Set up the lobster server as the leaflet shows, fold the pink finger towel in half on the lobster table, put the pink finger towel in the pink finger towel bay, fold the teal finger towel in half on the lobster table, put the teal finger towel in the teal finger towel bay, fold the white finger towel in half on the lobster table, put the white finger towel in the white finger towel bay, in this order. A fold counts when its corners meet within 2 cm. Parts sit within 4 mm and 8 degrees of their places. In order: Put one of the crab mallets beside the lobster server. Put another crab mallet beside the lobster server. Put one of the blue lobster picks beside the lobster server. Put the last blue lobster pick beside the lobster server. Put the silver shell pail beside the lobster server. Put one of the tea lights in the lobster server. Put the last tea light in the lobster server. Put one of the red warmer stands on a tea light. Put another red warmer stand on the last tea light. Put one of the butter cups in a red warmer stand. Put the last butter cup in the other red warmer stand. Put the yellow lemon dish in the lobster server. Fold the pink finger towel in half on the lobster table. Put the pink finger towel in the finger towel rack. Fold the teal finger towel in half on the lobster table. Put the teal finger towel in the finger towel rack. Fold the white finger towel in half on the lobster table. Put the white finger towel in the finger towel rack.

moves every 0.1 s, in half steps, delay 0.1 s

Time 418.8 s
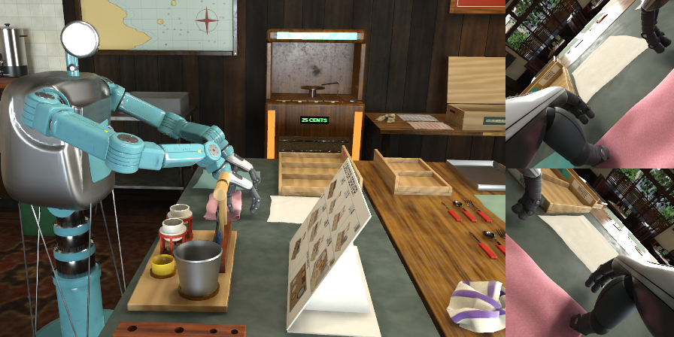C517 R492646612503600500600497506051t515514624i521580625m504580625e412586563 L492646661504600500400504504052t515486624i522420625m504420625e418597718

L500508500
hold
hold
hold
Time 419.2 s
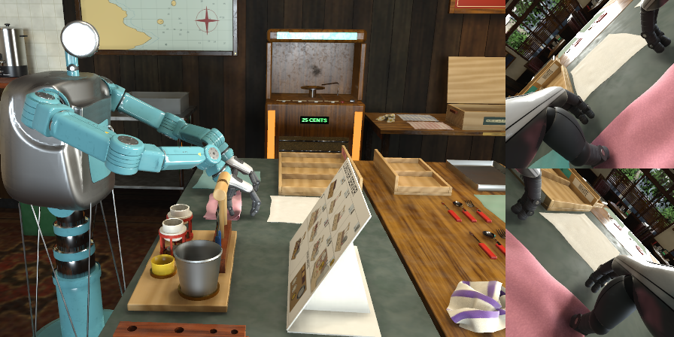C517 R492647613504600500600496506051t515514624i521580625m504580625e412586563 L492647661505600500400505504052t515486624i522420625m504420625e418598718

R500502500
R500504500 L502502501
R500506500 L502506501
R500506500 L500506500
R500506500 L500506500
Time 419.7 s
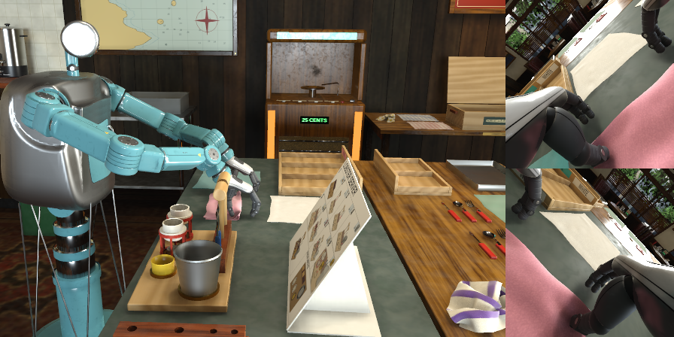C517 R492648613504600500600496506051t515513624i521580625m504580625e412586563 L493648661505600500400505504052t515486624i522420625m504420625e418598718

L500506500
R500506500 L500506500
hold
Lt501501500
hold
Rt501500500
hold
R498506499 L498506501
R494506500 L496506501t501502501
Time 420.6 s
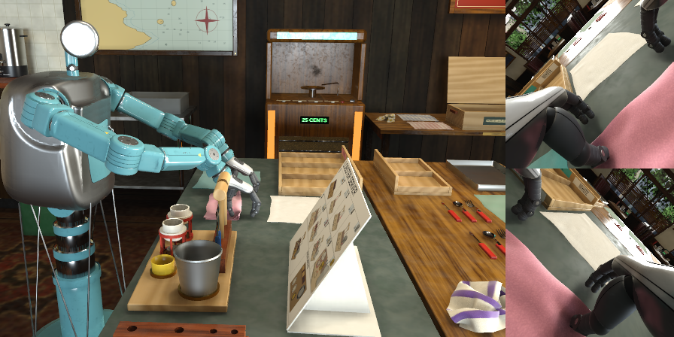C517 R492648613503600501600497506051t515513624i521580625m504580625e412586563 L493648661504600500400504504051t515486624i522420625m504420625e418598718

R490506499 L489506501
R485506500 L485508500
R483508501t501497501 L483508501
R482508499t501496501 L481508500t501506501
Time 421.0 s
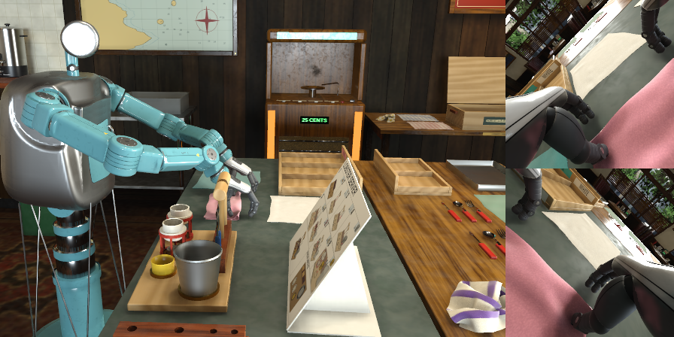C517 R490648613504600501600496506047t515517624i521580625m504580625e411587561 L490648661505600500400505504048t515483624i522420625m504420625e417599719

R482508499t501494501 L479508500t501508500
R482508499t501492501 L481508500
R485508500t501491501 L485508500t501508500
R490508499 L490508499t501508500
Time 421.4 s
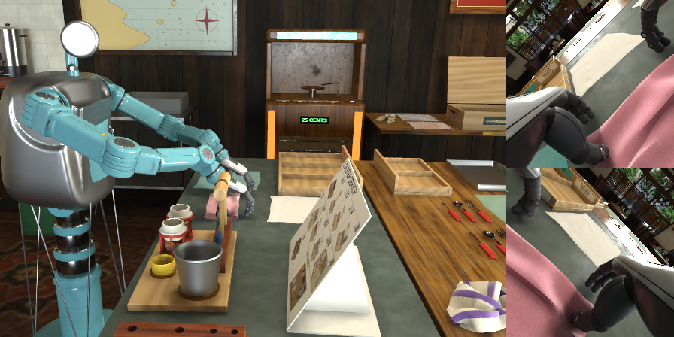C517 R487648613504600501600496506048t516516625i521580625m504580625e410587559 L487648661505600500400505504050t515485624i522420625m504420625e416600721

Rt501491500 L494508500
Rt500492500
Rt500492500 Lt501507500
hold
R496508499
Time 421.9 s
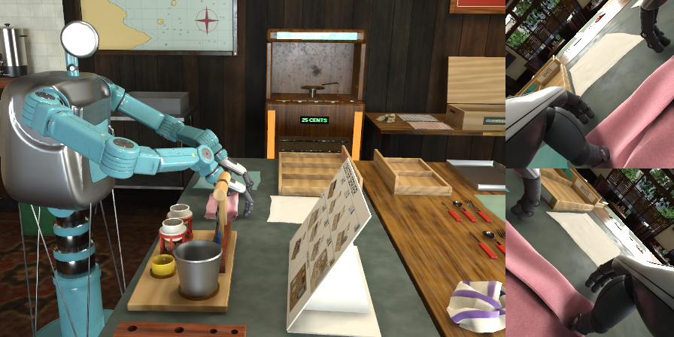C517 R486648613503600501600496506052t516513625i521580625m504580625e410587559 L487648661504600500400504504053t516487624i522420625m504420625e416600721

Rt499494500 Lt500506501
R494508500 L496508501
R492508500 L492508500
R486508498 L487508500
R482508499 L481508500
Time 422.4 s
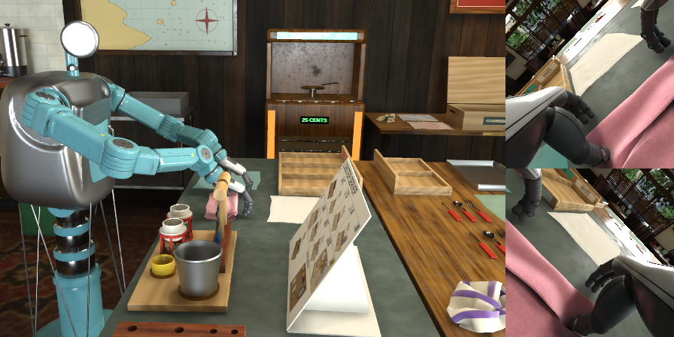C517 R485648613504600501600496506053t515512625i521580625m504580625e410587558 L486648660504600500400504504053t515487625i522420625m504420625e416600722

R480508498 L479508502t500505500
R480508498t499496499 L479508500
R482508499 L483508501
R488508498 L487508500
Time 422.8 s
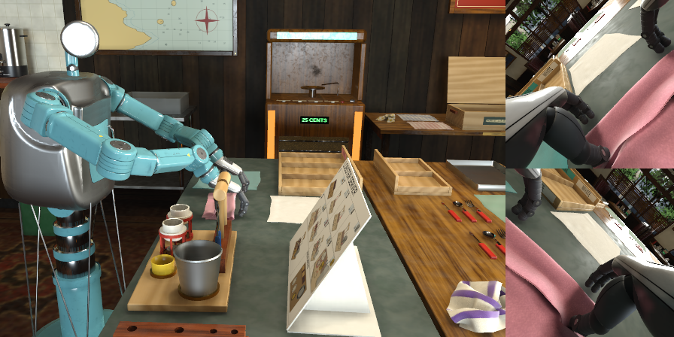C517 R481648613504600501600496506052t515512624i521580625m504580625e408588556 L482648661505600500400505504053t515487625i522420625m504420625e415602723

Rt500496500
R501508498 L500508500t500504499
R506508500 L506508502
R511506499t500497501 L510506501
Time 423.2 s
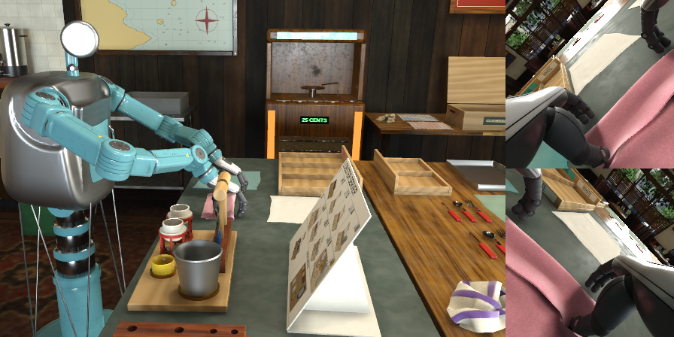C517 R482648613503600501600497506054t515511624i521580625m504580625e408588556 L482648661504600500400504504055t515489624i522420625m504420625e415602723

R515506498 L516506501t500502500
R520506498t501501501 L519506500
R520506498t500505501 L518504501t500496500
R517506499t500508500 L518504501t500493500
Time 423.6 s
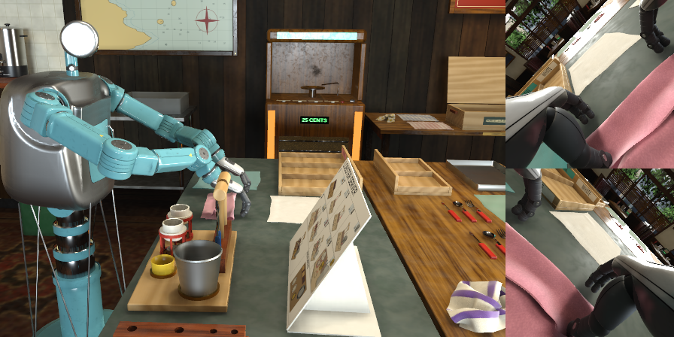C517 R485648613503600501600497506060t515505625i521580625m504580625e409588558 L485648661504600500400504504060t515495624i522420625m504420625e416601722

R513506500t500509500 L515504500t500491501
Rt501510500 Lt500491501
Rt501510500 Lt501491500
Rt501510500 Lt501491500
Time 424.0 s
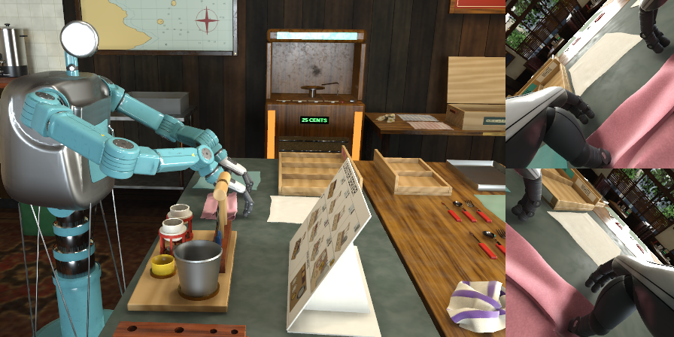C517 R486648613503600501600497506054t515510625i521580625m504580625e410588559 L486648660504600500400504504055t515490625i522420625m504420625e416600721

Lt501492500
Rt501508499 Lt501493500
hold
hold
Rt500503500
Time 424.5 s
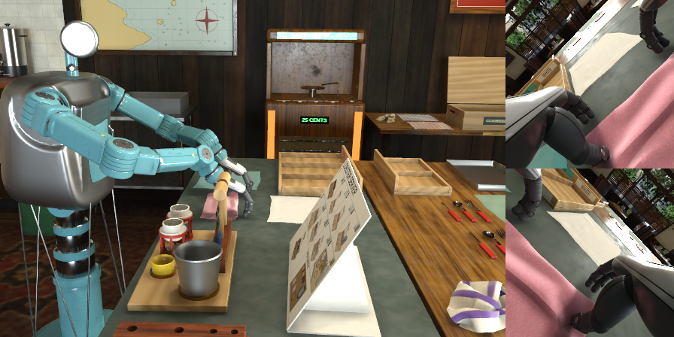C517 R486648613503600501600497506048t515517624i521580625m504580625e410588559 L487648660504600500400504504051t515486625i522420625m504420625e416600721

Rt500501500
hold
R499506498t500500501 L501506502
R494508498 L497506501t501496499
R490508499t500499500 L491508501
R486510498t499497500 L487508500
R482510499499500502500t499494500 L483508501500500500500t501500500
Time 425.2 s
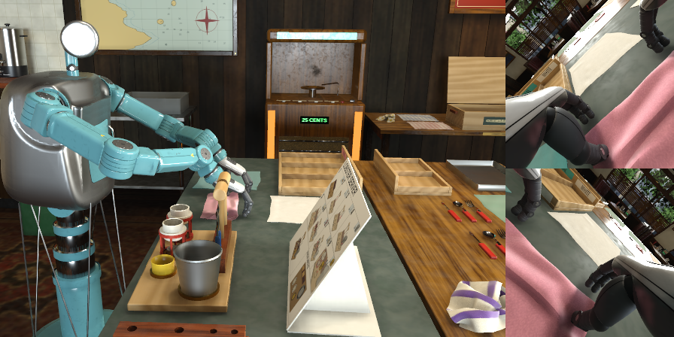C517 R485648613504600501600496506045t515520624i521580625m504580625e409588558 L485648661504600500400504504048t515482624i522420625m504420625e416601722

R480510498499500504500t499491500 L481508500499500502500t500502501
R482510499498500506500t500490500 L484508499501500504500t500505501
R488510498498500506500t500490500 L489508501500500506500t500508501
R492510500501500504500t500490501 L494510500500500506500t500510501
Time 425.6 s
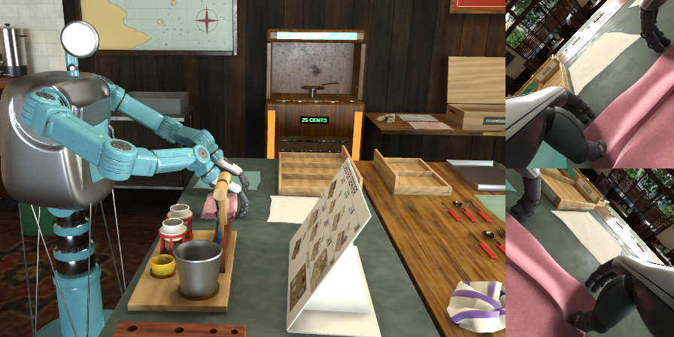C517 R482648613501600500600499506047t515517624i521580625m504580625e409588557 L482648661503600500400503504044t515478623i522420625m504420625e415602723

R496510499499500504500t500491501 L498508501501500504500t500511501
R496508499499500504500t500491501 Lt500512502
Lt500512501
L496510501t500511501
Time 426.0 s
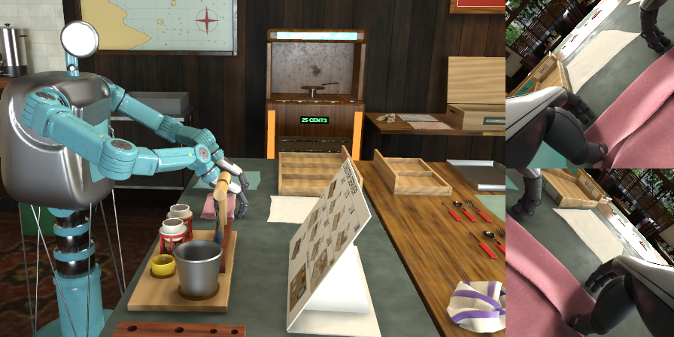C517 R481648613498600500600502506053t515512624i521581625m504580625e409588557 L482648661500600500400500504049t515484624i522420625m504420625e415601722

Lt500510500
hold
Rt500497500
hold
Rt501498500i501499500 Lt500506500
Rt501499500
hold
Lt500505500
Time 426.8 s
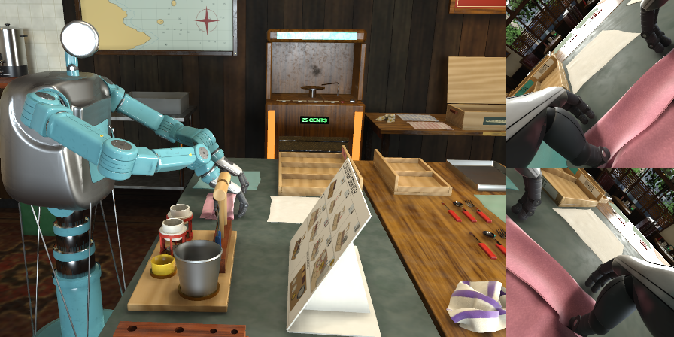C517 R481648613498600500600502506053t515512625i522580625m504580625e409588557 L482648661500600500400500504054t515488624i522420625m504420625e415601722

Rt500500501
Rt500501500i500498500 Lt500504500
hold
Ri499500500
Rt500501500 Lt500503500
hold
hold
Rt501502500
Lt500502500
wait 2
Rt502502500
Rt501505500i500496500m500496500 Lt500497500i500504500m500504500
Rt501510500i500490500m500491500 L500508500t500491500i500509500m500510500
R501508498t501512500i500488500m500489500 L500508500501500502500t500488500i500512500m500512500
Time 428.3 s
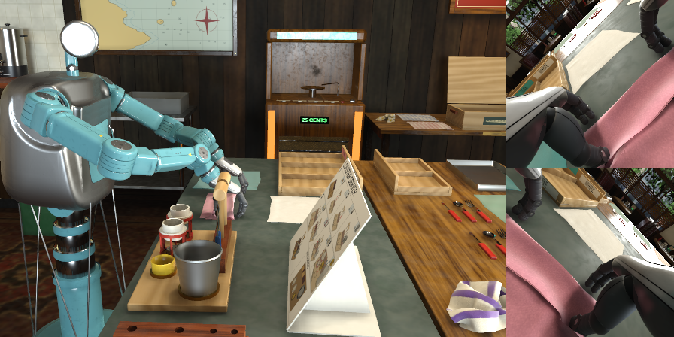C517 R481648613498600500600502506048t515513624i521578625m504576625e409588557 L482648660500600500400500504048t515487624i522424625m504424625e415601722

Rt500512500i500488500m500488500 Lt501488500i500511500m500512500
R504508499t500503500i500499500m500499500 L506508502t501496500i499500500m500500499
R509508499t501510498i500496499m500499499 L508508502t501490498i499503499m500502499
R511508499t502517497i500492498m500497499 L510506501t502483497i499507498m500503499
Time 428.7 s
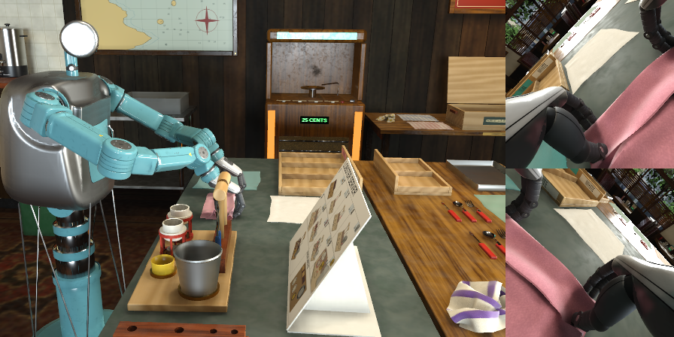C517 R481648613498600500600502506036t515517625i521569625m504569625e409588558 L482648661498600500400498504036t515482624i521431625m504431625e416601722

R509506497t502520496i500490498m500495499 L510506501t501481496i500509498m500506499
R509506499i500493498m500495499 L508506500t500500501i501499501m500501501
Rt501510498i500495499m500496500 L506504500t499501502i501498502m500500501
R504504499t500506499i500496499m500496500 L504504501
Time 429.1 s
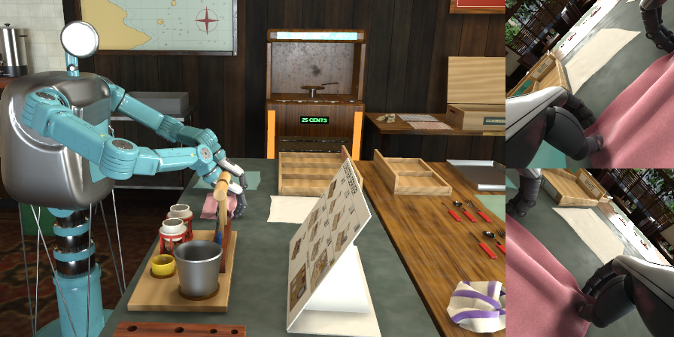C517 R483649613498600500600502506010t516535621i521559623m504563624e410588558 L483649660499600500400499504021t515471623i521435625m504435625e416601721

Rt500505499i500496499 Lm500501500
R502506501t500505499i500496499m500496499 L501508502t501494498i499505498m500505499
Rt500503500i500497500 Lt501489497i499509498m500506499
Rt499500501i500499501m500498500 Lt501491497i500506498
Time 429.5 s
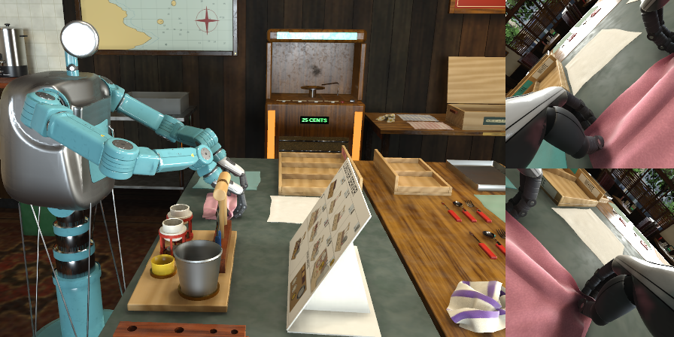C517 R483649613498600500600502506004t516539621i521556623m504559623e410588559 L483649661499600500400499504013t515468623i521440624m504439624e416601721

Rt499497501i500501501m500500501 Lt500495499i500502500
R501506498t499496502i500501501m500500501 L502506501t500499500
Rt499495502 Lt500502501i500498501m500499500
Ri500501501
Rt500500501i500498500m500498500 Lt500497500i500502500m500501500
R501506498t500505498i499495498m500496499 L502506501t500492498i500505498m500503499
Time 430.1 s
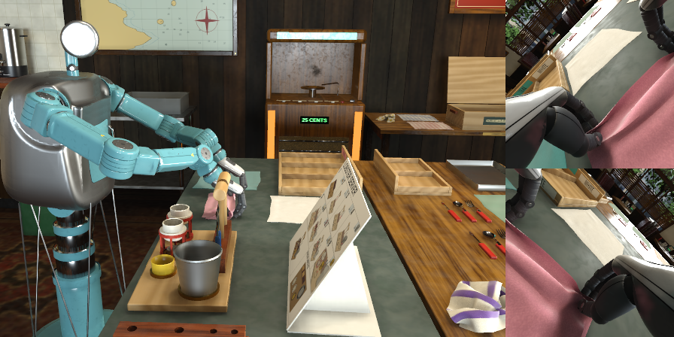C517 R483649613499600500600501506004t516538622i521557624m504558625e410588559 L484649661499600500400499504009t516465623i521441624m504440624e416601721

Rt500508498i499493498m500495499 Lt501491497i500506498m500504499
L504504501t501491497i500506498m500504499
R501504498i500494498m500497499 L506504502
Rt500508498i500493498m500496499
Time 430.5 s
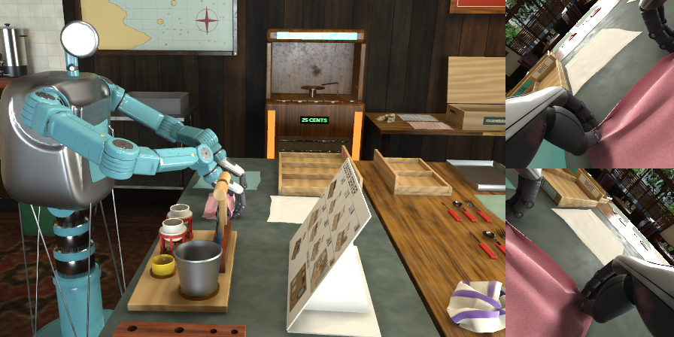C517 R483649613498600500600502506001t516539622i520555624m504556624e410588559 L484649660499600500400499504002t517461622i521445623m504443624e416601720

hold
Ri500492497
Rt500509497m500496499 Lt500494499
Ri499491497
Li499505499m500503499
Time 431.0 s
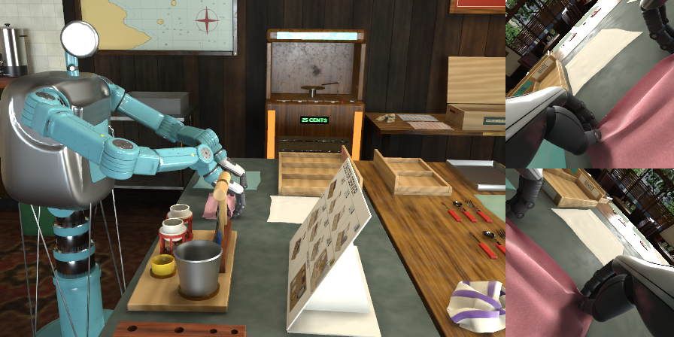C517 R483649613499600500600501506000t516540623i521555625m504555625e410588559 L484649660499600500400499504001t517460622i521444624m504444624e416601720

Rm501496498 Lt500493498
Rm501496498 L501506503
L501506503i500506498m501504499
Lt500492497
R499504498
R499502498 L499502502
R499498497 L499498502
R497492497 L498494501
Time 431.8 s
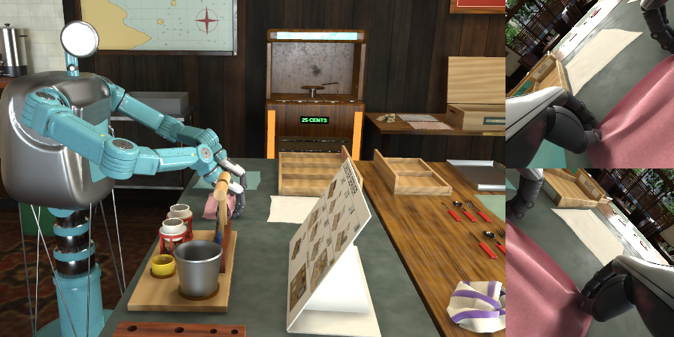C517 R483648613498600500600502506000t516539623i520555625m505554624e410588558 L484649660499600500400499504001t517460622i521445624m505444624e416601721

R496488499 L496488501
R496482499 L496482501
R496480499 L496480501
R494476498 L494476500
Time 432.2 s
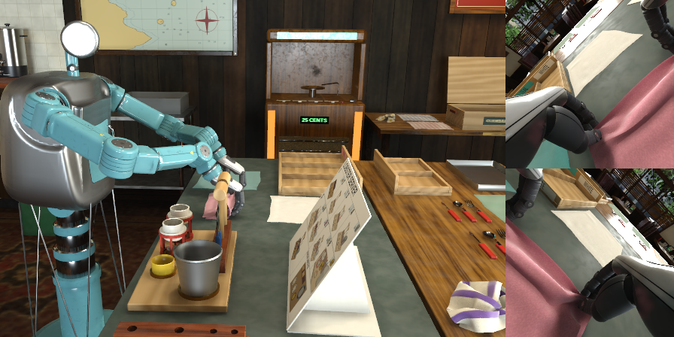C517 R482646612498600500600502506000t516539623i520555625m505554624e409586557 L483646661499600500400499504001t517460622i521445624m505445624e416600721

R494472500 L493474502
R491468501 L491470501
R491468503 L491468503500502500500
R489468503501502498500 L491468503501502498500
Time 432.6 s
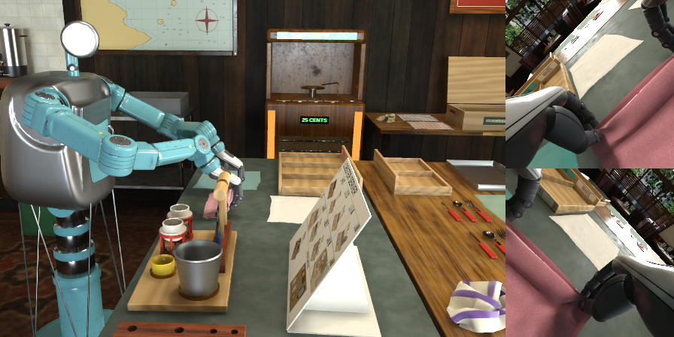C517 R481639613498600500600502506000t516539623i520555625m505554624e409584555 L482640661499600500400499504000t517460622i521445624m505445624e417598723

R488468505 L491468503501502498500
R486468504499502498500 L489468503499502498500
R486468504499502498500 L488468505499502498500
R486470506501504498500 L486468506501504498500
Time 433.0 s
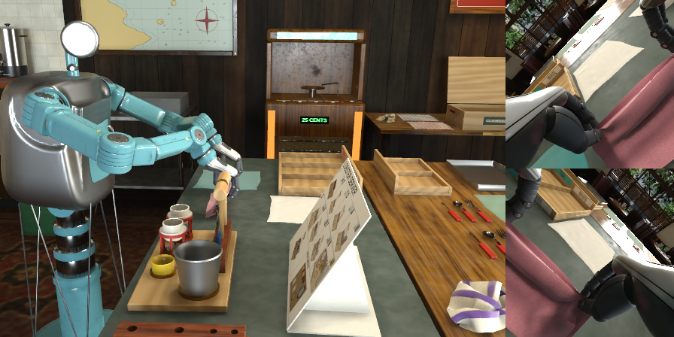C517 R478633614500600500600500505000t516539623i520555625m505554624e409582553 L480633661501600500400501506000t517460622i521445624m505445624e417597726

R483470507501504498500 L486468506501504498500
R483470507499504496500e502484494 L486470506501504498500
R485468508 L486470506501502498500
R485470508501502498500 L488468507499502496500e504486516
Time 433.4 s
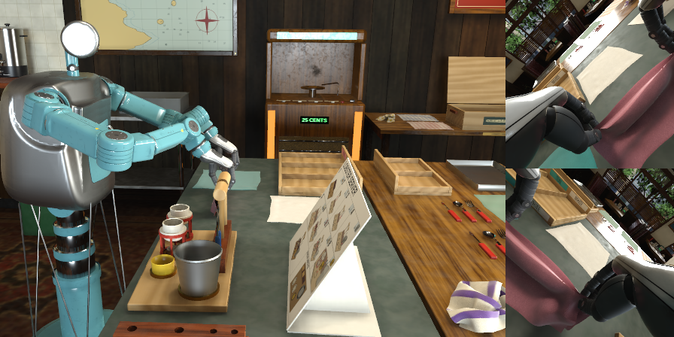C517 R475626615503600500600497502000t516539623i520555625m505554624e409579552 L477626663503600500400503508000t517460622i521445624m505445624e417595729

R485468508501502498500 L488468507499502496500
R485468508499502496500t501510497 L488468507501502498500
R487468509 L488468507501502498500
R487470509501502498500m500496499 L488468507499502498500
